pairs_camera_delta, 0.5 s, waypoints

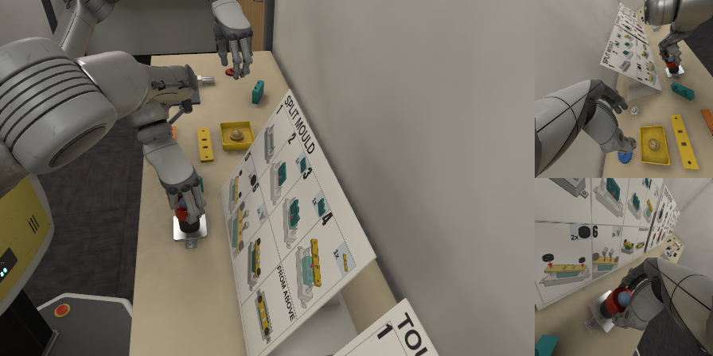R -165 57 764, -4 75 66, 57 56 -60, 45, tips 13 18 134, 26 79 135, 7 79 136, -11 47 60. L -88 -273 911, -4 75 66, -58 -56 60, 58, tips 13 -14 134, 25 -88 135, 7 -88 135, -11 -44 71. Camera 625, 4 -75 -66

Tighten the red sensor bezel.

R: position x=+0 y=+0 z=+1 rotation rx=-0.4 ry=+7.1 rz=+6.2 grip=-5 thumb thumb_x=+0 thumb_y=-1 thumb_z=+0 index index_x=+0 index_y=+1 index_z=+0 middle middle_x=-1 middle_y=+0 middle_z=+1 ring ring_x=+0 ring_y=+0 ring_z=+0 | L: position x=+0 y=+0 z=+0 rotation rx=+0.3 ry=+0.3 rz=+0.1 grip=+1 thumb thumb_x=+0 thumb_y=+0 thumb_z=+0 index index_x=+0 index_y=+0 index_z=+0 middle middle_x=+0 middle_y=+0 middle_z=+0 ring ring_x=+0 ring_y=+0 ring_z=+0
